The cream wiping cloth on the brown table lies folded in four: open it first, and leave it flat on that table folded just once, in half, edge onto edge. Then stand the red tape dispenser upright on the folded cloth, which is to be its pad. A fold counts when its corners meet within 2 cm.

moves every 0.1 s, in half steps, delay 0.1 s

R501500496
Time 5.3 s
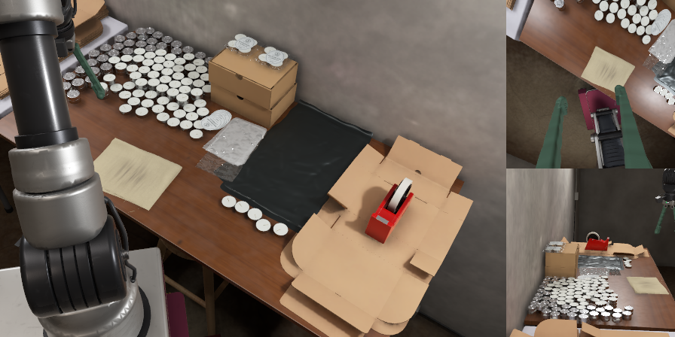C549 R412693460500600499598500520096e432574389

R504508498500518500500
R508524500500544500500
R510536498500558500500
R510540498500564500500
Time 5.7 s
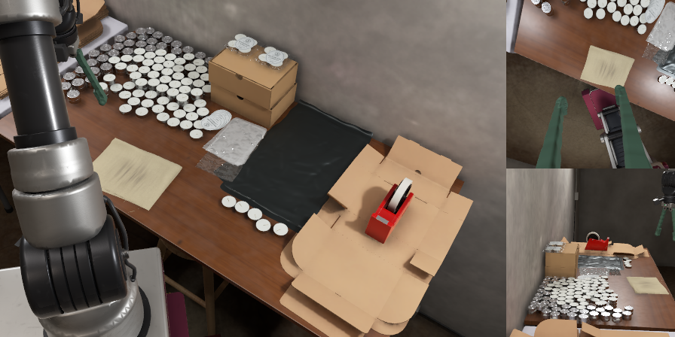C549 R413697460500600499600500499096e431575390

R511540499500564500500
R511538499501564501500
R511538499503564500500
R511536499501564499500
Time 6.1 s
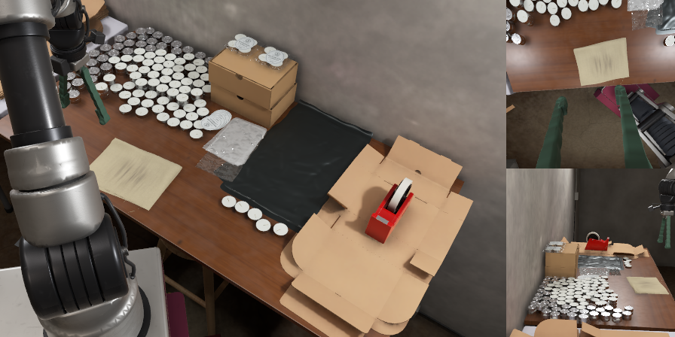C549 R415706461500600499587500451096e426579393

R510536498500562500500
R511536499500564500500
R513534498500562500500
R511532499501564501500
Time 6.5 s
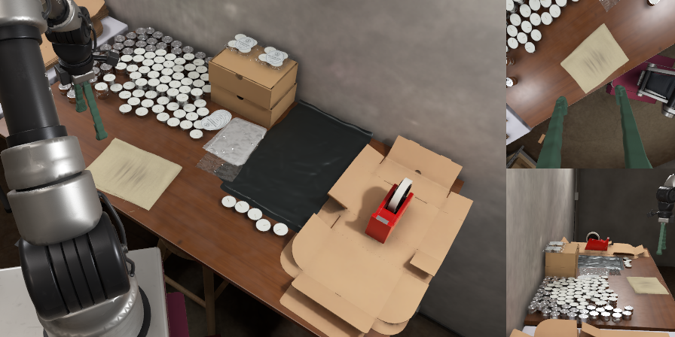C549 R418715461500600499554499416096e421583397

R511530499501564501500
R513530498500564500500
R511528499500564500500
R511526499501562499500
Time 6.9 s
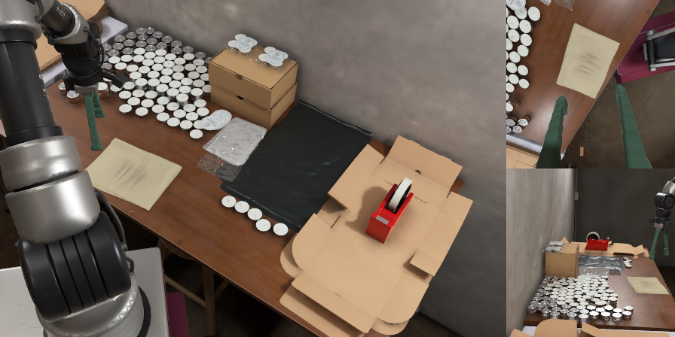C549 R420722462499600499507499400096e417588400

R513524501501562499500
R514526499500564500500
R520536502500546500500
R533556503
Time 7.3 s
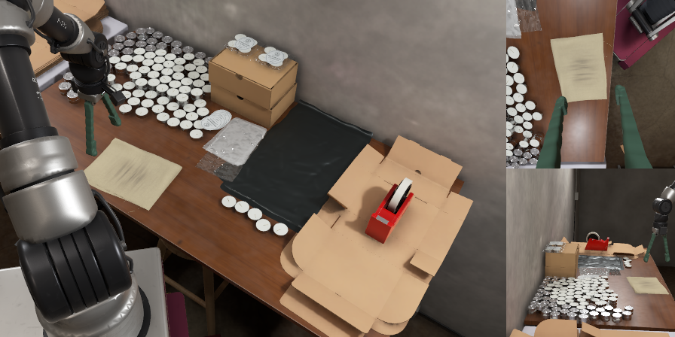C549 R423728462500600499461500408096e413593402

R540564504
R540558504501500501500
R536544505
R533534503
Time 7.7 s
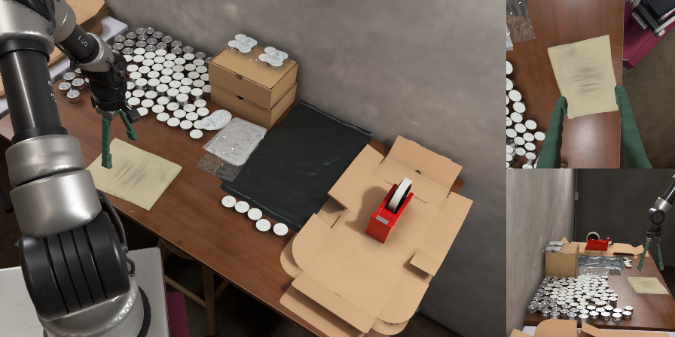C549 R431742463500600499457499410096e416602410

R523522502
R511508499
hold
hold
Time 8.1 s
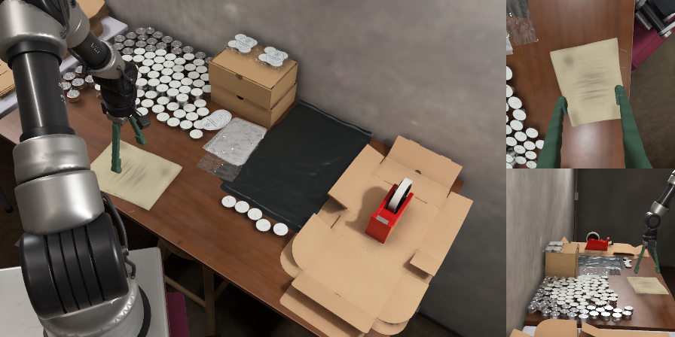C549 R435746464500600499457499409096e420606414

hold
hold
hold
R501496496
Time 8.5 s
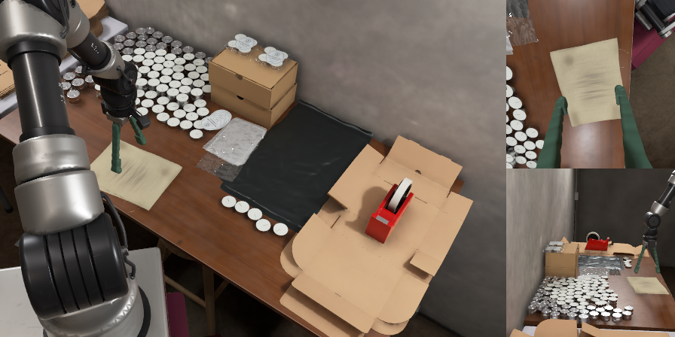C549 R435746464500600500457500409096e420606414

hold
R501498496
hold
hold
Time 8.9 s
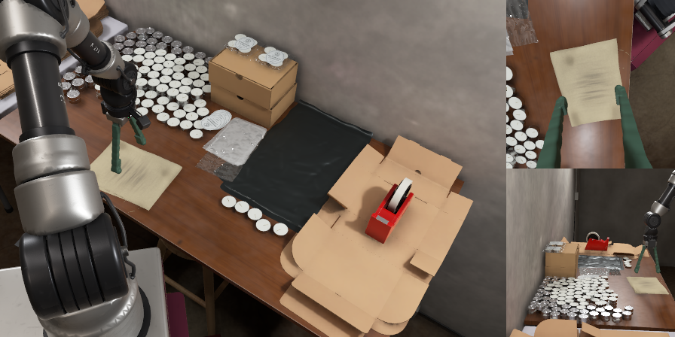C549 R435745464500600500458500409096e420605414

R500522497500502500500
R497546497500504500500
R497552497
R497544497503502500500
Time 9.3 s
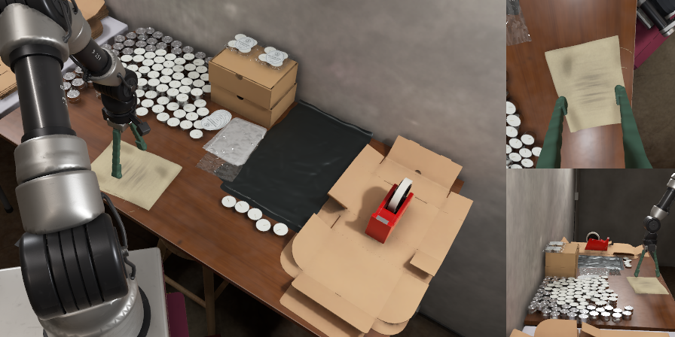C549 R435752464500600499456499410096e420609416

R498534496503502500500
R498526496501502501500
R498512496
R501502496
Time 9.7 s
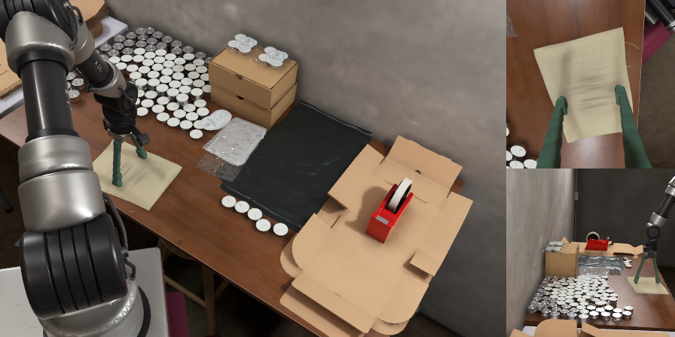C549 R434760464500600500455500411096e421616419

hold
hold
hold
R500500497
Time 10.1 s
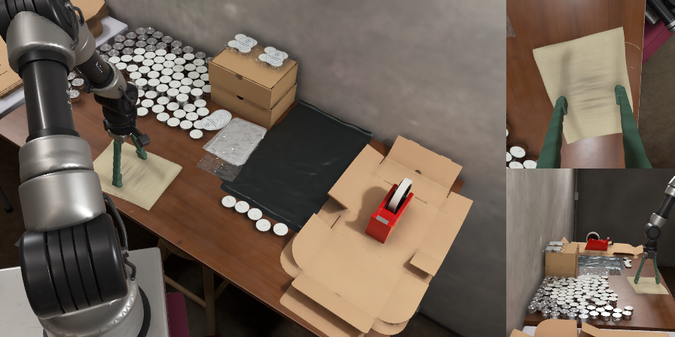C549 R434759464500600500455500411096e421615419

R500504497
hold
R503504497
hold
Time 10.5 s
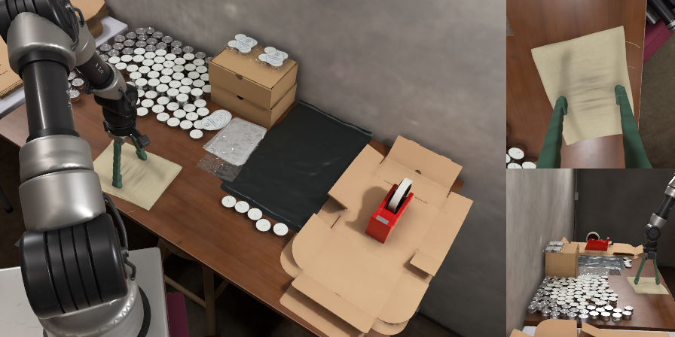C549 R434760464500600500455500411096e421616419

hold
hold
hold
R500500497
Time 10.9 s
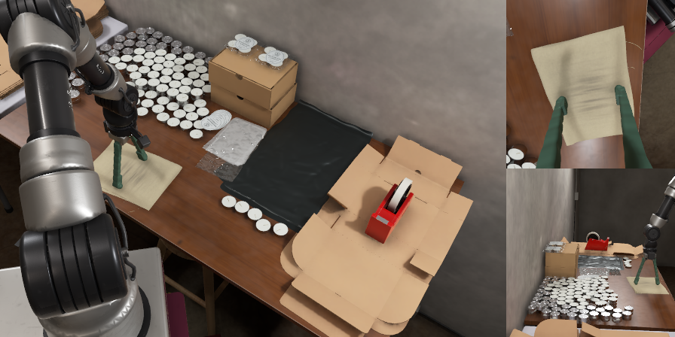C549 R434761464500600500455500411096e421616420

R500502497
R500504497
R501504499
hold
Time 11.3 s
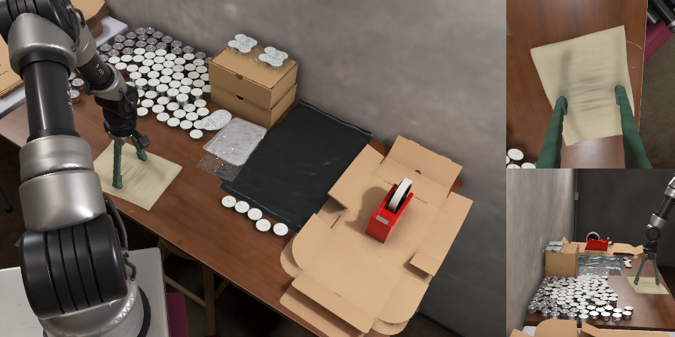C549 R434761464500600500455500411096e421617420

hold
R501504496500492500500
R504504496500476500500
R504504496501466499500
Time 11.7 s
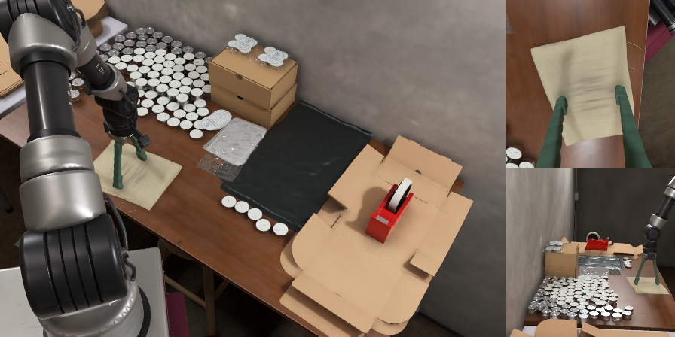C549 R434761464500600500459500409096e422617420

R503504494501462499500
R503504494500462500500
R505504494500462500500
R507504495500460500500
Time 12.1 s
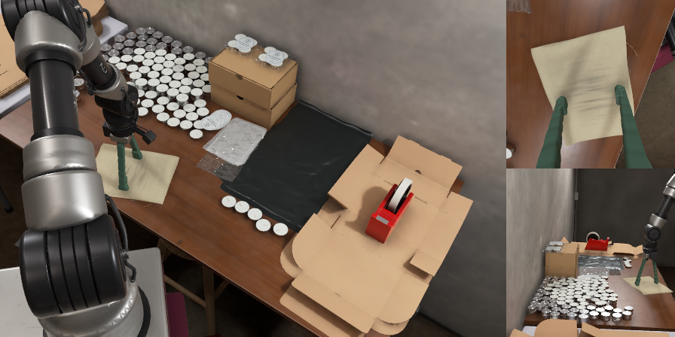C549 R434761463500600500486500401096e424616420

R504504496500462500500
R504504496500462500500
R504504496500460500500
R504504496500460500500
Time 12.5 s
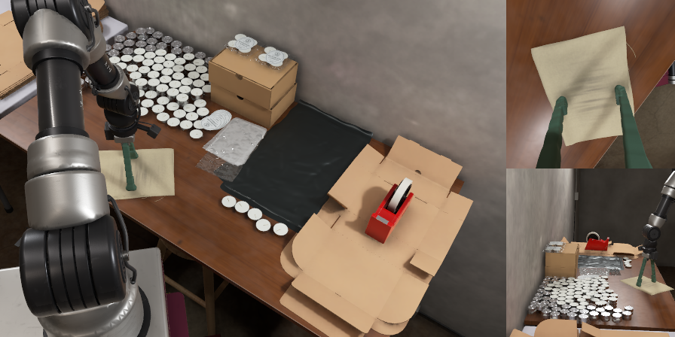C549 R435761463500600500514500401096e428615421

R506504497500460500500
R506504500500462500500
R506504500500462500500
R507504501500460500500
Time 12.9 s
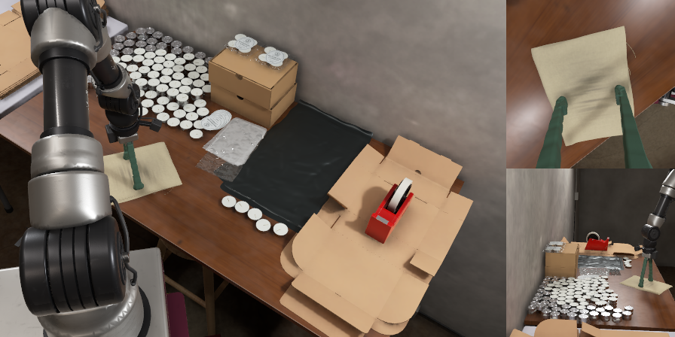C549 R436761464500600500542500409096e431615421

R509504502501460501500
R510504504501460501500
R513504506500462500500
R512504508500462500500
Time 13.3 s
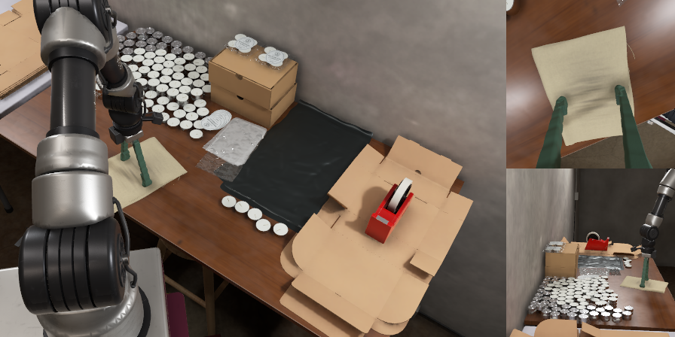C549 R438761465500600500566500425096e435615422

R515504511500460500500
R512504508500468500500
R506504503
hold
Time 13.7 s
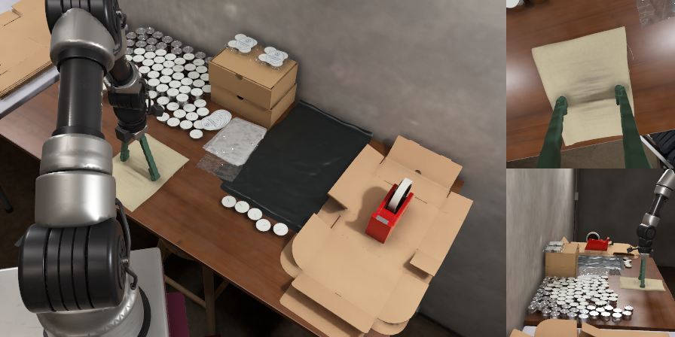C549 R440761468500600500582500443096e439616423

hold
R501482496501498501500
R501468496
R503476497501498499500
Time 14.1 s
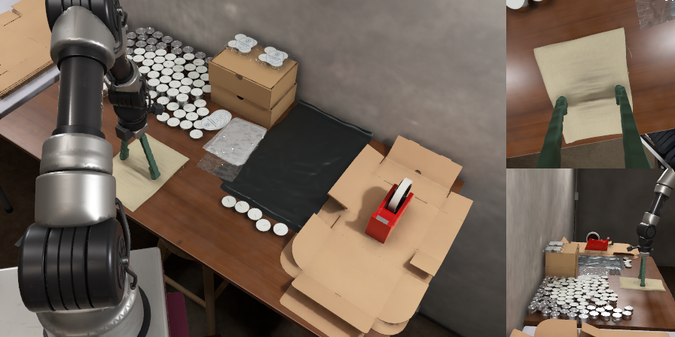C549 R440759468500600500583500444096e440614422

hold
hold
hold
R519496485499500501460
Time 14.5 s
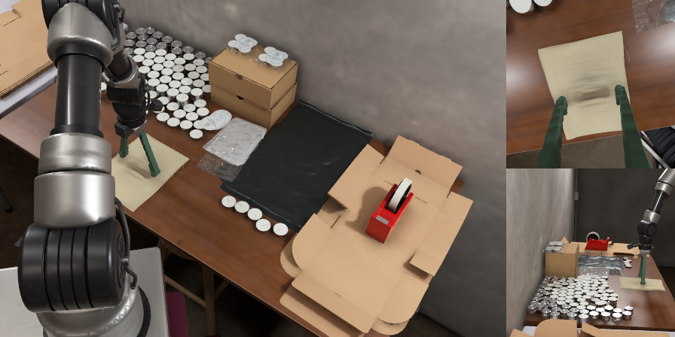C549 R440757468500600500583500444096e439612421

R537494471499500501460
R544494467501500501460
R541496470501500501461
R531502474
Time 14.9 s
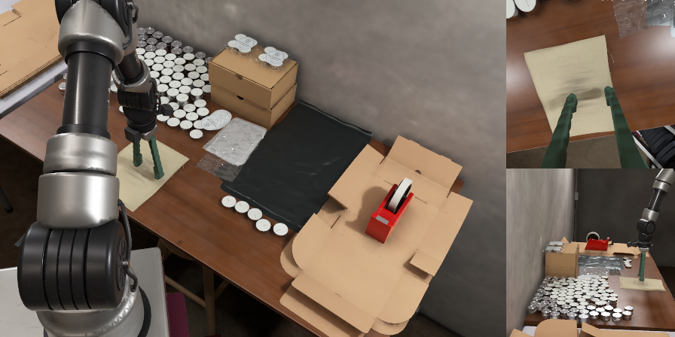C549 R447756462500600501583501444050e445609421

R526508480
R518514486
R507514493
R501508496
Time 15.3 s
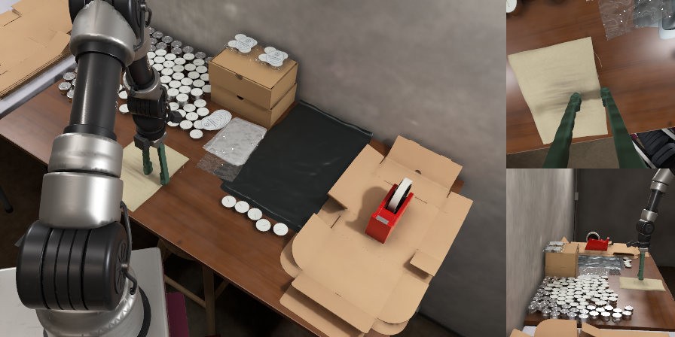C549 R452758459499600500583501444041e450610421

R501502496500502500500
hold
hold
hold
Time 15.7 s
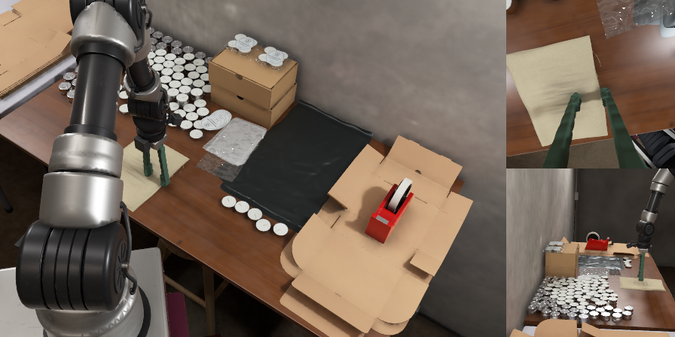C549 R452759459499600500583501444041e450611421

R501500499
R501502499
R500502497
R500502497
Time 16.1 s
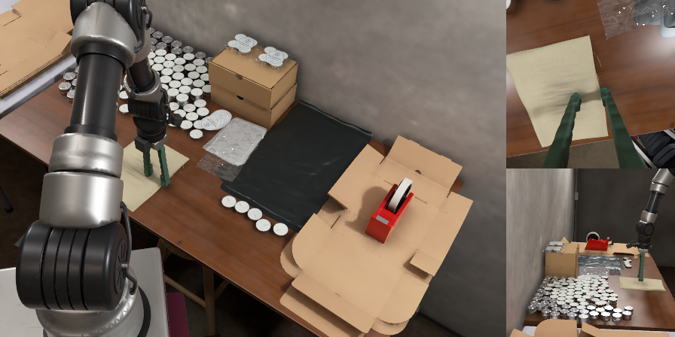C549 R452760459499600500583501444041e450611421

R500502497
hold
R500504497
hold
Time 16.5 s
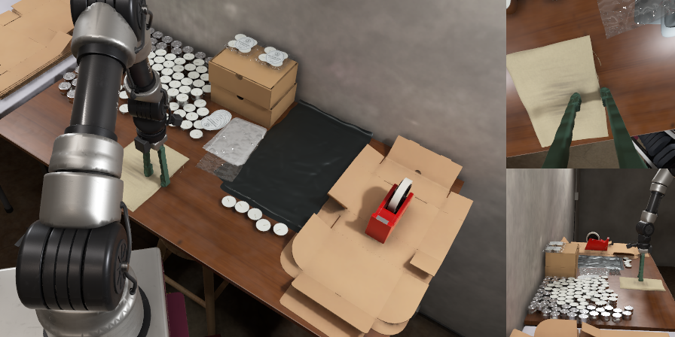C549 R452760459499600500583501444040e450611421

R500502497
hold
hold
hold
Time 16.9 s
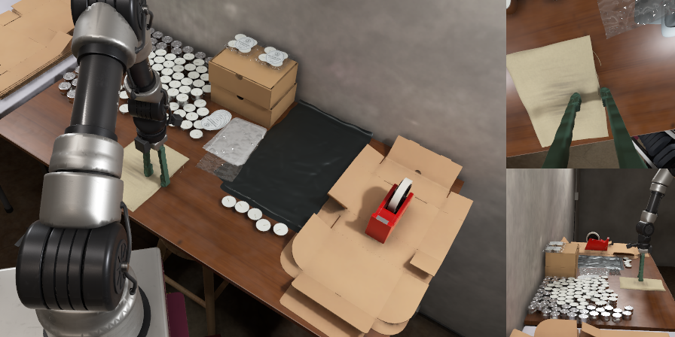C549 R452760459499600500583501444040e451611421

R500502497499500499480
hold
hold
R504504496500500500500
